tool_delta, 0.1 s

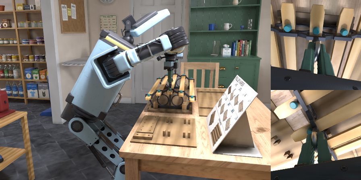R 212 294 1473, 0 100 0, 46 0 89, 8. L 333 294 2019, 0 100 0, 93 0 -36, 8. Base. Camera 1250, 0 23 97, 100 2 0

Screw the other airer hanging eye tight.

R498499501500500556493 L500500501500500548492 B500500500
